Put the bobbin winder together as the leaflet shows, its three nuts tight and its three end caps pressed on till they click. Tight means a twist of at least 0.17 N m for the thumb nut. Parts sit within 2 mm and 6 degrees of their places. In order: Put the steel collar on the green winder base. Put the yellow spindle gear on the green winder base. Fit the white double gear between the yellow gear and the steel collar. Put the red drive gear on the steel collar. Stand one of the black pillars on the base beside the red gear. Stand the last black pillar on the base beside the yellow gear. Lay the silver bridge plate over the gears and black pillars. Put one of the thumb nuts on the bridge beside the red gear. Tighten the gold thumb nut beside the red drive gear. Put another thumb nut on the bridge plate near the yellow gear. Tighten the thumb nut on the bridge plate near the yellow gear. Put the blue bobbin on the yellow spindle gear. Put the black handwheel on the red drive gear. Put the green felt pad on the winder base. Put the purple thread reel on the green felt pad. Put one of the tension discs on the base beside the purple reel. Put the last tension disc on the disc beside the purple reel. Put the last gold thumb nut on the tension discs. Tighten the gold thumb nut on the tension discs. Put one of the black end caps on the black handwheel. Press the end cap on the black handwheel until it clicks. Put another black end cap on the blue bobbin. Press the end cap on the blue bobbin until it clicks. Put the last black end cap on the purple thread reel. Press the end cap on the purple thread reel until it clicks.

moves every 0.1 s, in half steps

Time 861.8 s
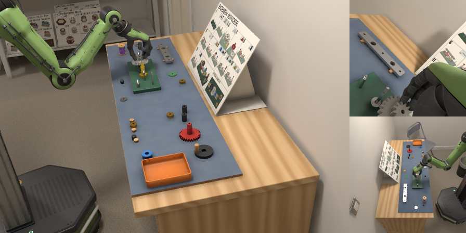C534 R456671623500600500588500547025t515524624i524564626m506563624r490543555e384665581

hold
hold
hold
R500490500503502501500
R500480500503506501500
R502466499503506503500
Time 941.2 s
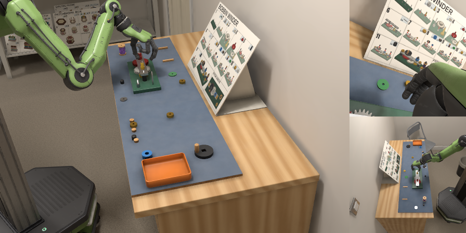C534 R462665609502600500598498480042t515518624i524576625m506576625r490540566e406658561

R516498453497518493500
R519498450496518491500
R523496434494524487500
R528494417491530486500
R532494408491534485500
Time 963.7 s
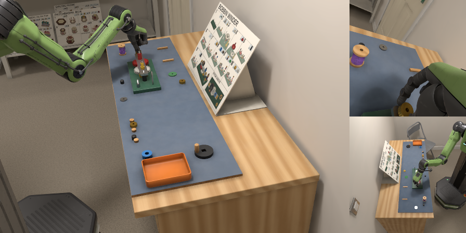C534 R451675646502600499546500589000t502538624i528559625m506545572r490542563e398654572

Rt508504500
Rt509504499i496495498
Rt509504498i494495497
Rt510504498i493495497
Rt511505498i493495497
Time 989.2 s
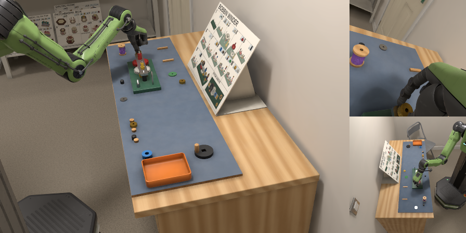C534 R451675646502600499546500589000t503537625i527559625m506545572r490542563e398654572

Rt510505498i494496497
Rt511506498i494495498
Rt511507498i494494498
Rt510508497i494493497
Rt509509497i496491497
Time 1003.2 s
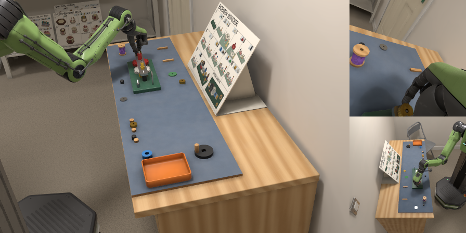C534 R451675646502600499545500589007t510532624i519564625m506545572r490542563e397654572

Rt509509497
Rt504498500i497501500
Rt502495500i498504500
Rt501495500i499505500
Rt496496500i503503500
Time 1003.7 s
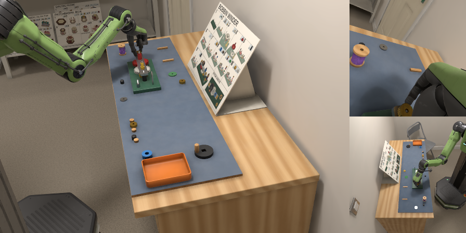C534 R451675646502600499545500589014t516528625i515569625m506545572r490542563e398654572

Rt489500500i510500500
Rt485505500i515495500
Rt486508500i513492500
Rt494509499i506492499
Rt502510499i498491498
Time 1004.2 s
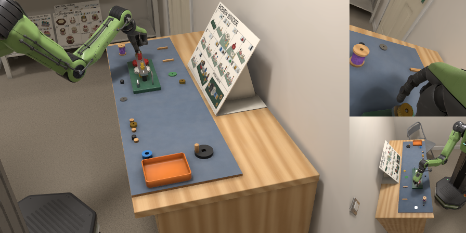C534 R451675646502600499546500589005t499533625i532563625m506545572r490542563e398654572

Rt508510499i494490498
Rt509506500
Rt508505500
Rt509505500i496495498
Rt510504499i495495498
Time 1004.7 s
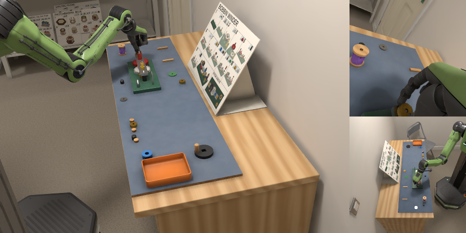C534 R451675646502600499546500589001t503537625i527560625m506545572r490542563e398654572

Rt511504498i494495497
Rt511505498i493495497
Rt511506497i493494497
Rt511508497i494493497
Ri496492497
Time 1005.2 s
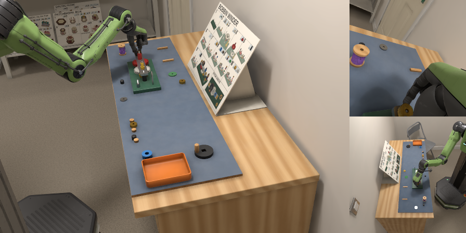C534 R451675646502600499545500589008t513532624i517565625m506545572r490542563e397654572

Rt505499500i497501500
Rt503497500i498503500
Rt502495500i499505500
Rt498496500i501504500
Rt492498500i508501500
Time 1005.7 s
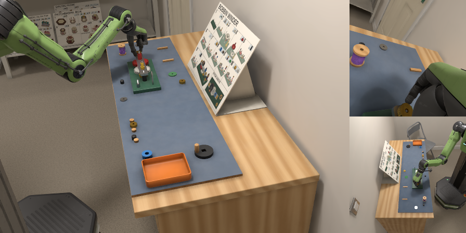C534 R451675646502600499546500589015t515527624i516570625m506545572r490542563e398654572

Rt486503500i513496500
Rt484507500i514493500
Rt490508500i509492500
Rt499509500i501492499
Rt507510499i496490498
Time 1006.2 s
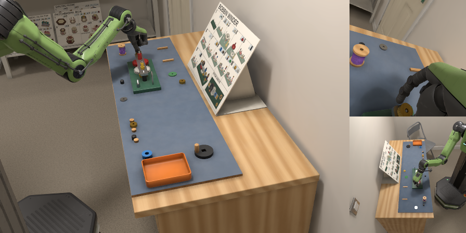C534 R451675646502600499546500589001t500536625i530560625m506545572r490542563e398654572

Rt509510499i494490498
Rt508505500i495494499
Rt508505499
Rt508505499i495495497
Rt510505498i495495497
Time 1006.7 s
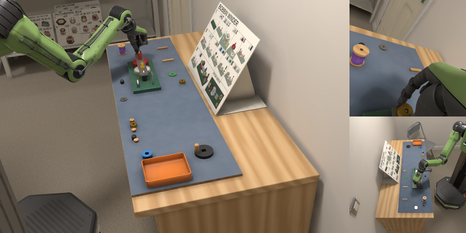C534 R451675646502600499546500589002t503536624i526560625m506545572r490542563e398654572

Rt510505498i494495497
Rt511506498i494495498
Rt511507498i494494498
Rt510508498
R501500497t509509497i497492497
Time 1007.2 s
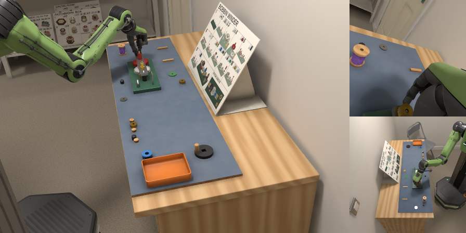C534 R451675646502600499545500589008t512532625i518565625m506545572r490542563e397654572

Rt503498500i498502500
Rt501495500i499505500
Rt499494500
Rt495497500i505502500
Rt489501500i510498500
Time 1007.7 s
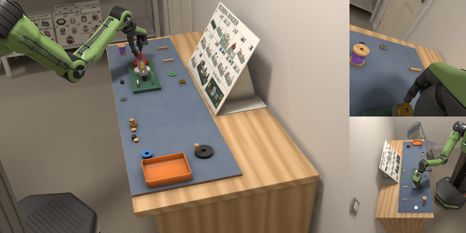C534 R451675646502600499546500589015t511527624i520570625m506545572r490542563e398654572

R499500503t486506500i513494500
Rt489508500i511493500
Rt496509500i504492499
R500500500t504510499i497491498
Rt509510499i494490498
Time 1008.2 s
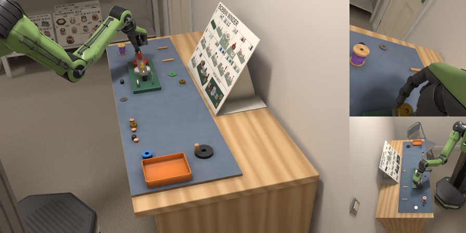C534 R451675646502600499546500589000t501538625i529559624m506545572r490542563e397654572

Rt509506500
Ri496495499
hold
Rt508505499
Ri497495498
hold
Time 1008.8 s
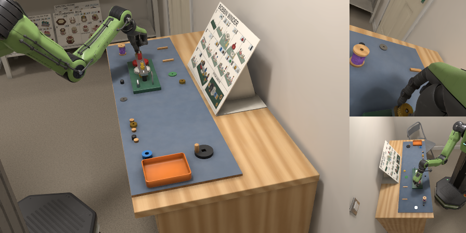C534 R451675646502600499545500589001t503536625i527559625m506545572r490542563e397654572

hold
Rt508506499i497495498
hold
Rt501499500i500502500
Rt498497500i502504500
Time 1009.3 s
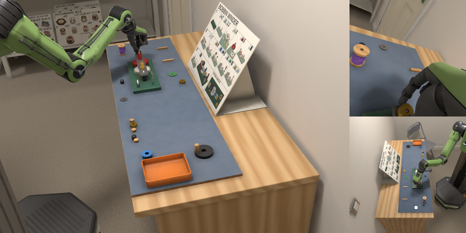C534 R451675646502600499545500589003t504535624i526561625m506545572r490542563e397654572

Rt497496500i503504500
Rt497498500i503503500
Rt497500500i503500500
R502500499t497502500i503498500
Rt497503500i503497500
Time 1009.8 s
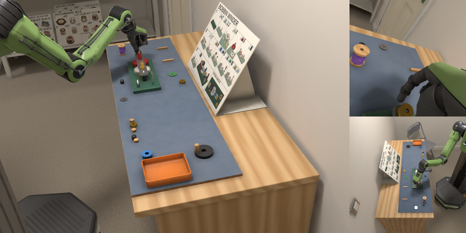C534 R451675646502600499546500589007t499532624i531564625m506545572r490542563e397654572

Rt500504500i501496500
Rt504506500i497494499
Rt508509499i494491498
Rt509509499i494491497
Rt509505500i496495499
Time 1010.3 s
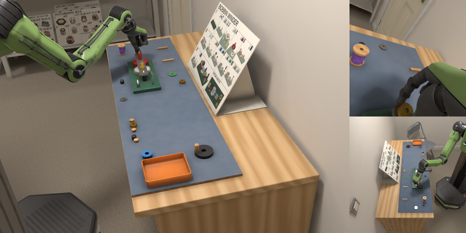C534 R451675646502600499546500589000t501538624i529558625m506545572r490542563e398654572

Rt508505500i496495498
hold
R500500500
hold
Rt507506499
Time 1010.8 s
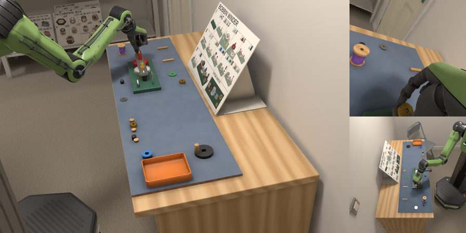C534 R451675646502600499545500589001t503536625i528560625m506545572r490542563e397654572

hold
Ri497494498
hold
Rt503507499i499495498
Rt498501499i502500499
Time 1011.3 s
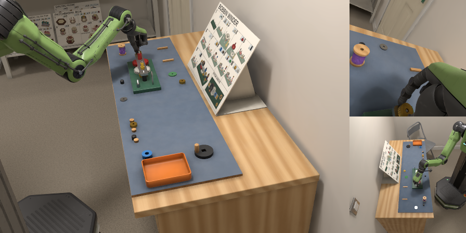C534 R451675646502600499545500589002t503536625i527560625m506545572r490542563e397654572

Rt495498500i504503500
Rt497497500i502505501
Rt503494500i497507501
Rt510493500i491507500
Rt513493500i487506500
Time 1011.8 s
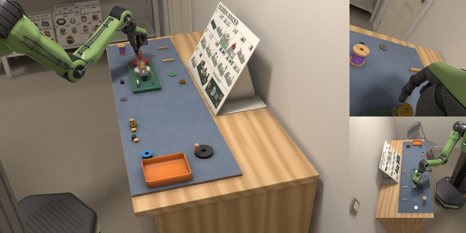C534 R451675646502600499546500589011t504530625i526567625m506545572r490542563e398654572

Rt499501500i501499500
Rt501499500i498499500m500499501r500499501
Rt505497500i495500500m500499502r500498503
Rt509496500i492501500
Rt505508500i495498500
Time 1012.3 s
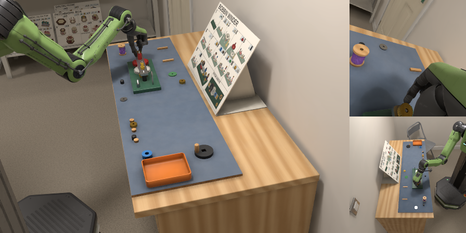C534 R451675646502600499546500589016t513526625i517569626m506544574r490540566e398654572

Rt501507500i498496500
Rt500507500i499495500
Rt500503499i500497499
Rt501508497i501492498m500500499r500501499
Rt501514495i502487496m500500497r500500497
Rt502516495i503485496
Rm500500497r500500497
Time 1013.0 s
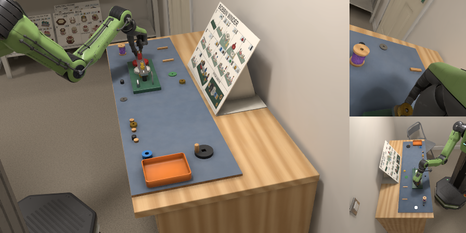C534 R451675646502600499546500589008t515532624i515566625m507544571r490540564e398654572

Ri502486496m500500497r500500497
Rm500500497r500500497
Rt501510497i501490497m500500497r500500497
Rt500507498i500494498m500500497r500501497
Ri500494499m500500497
